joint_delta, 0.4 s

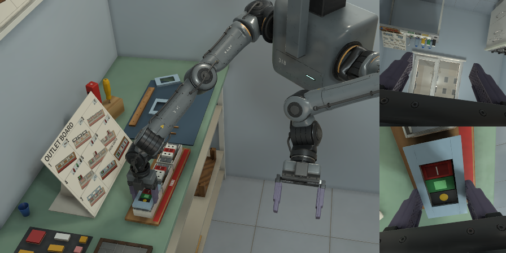R joints 76 -6 -139 16 -57 38 92, 650 -165 74, 0 0 -100, -62 78 0, 69. L joints 143 47 -147 129 -81 -39 -156, 511 431 420, 66 56 -50, -64 77 0, 94. Torso joints 603. Base. Camera 1185 1031 1403, -42 -66 -62, -82 57 -7

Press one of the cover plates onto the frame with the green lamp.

R505504468524535516540490 L500500500500500500500500 B500500500
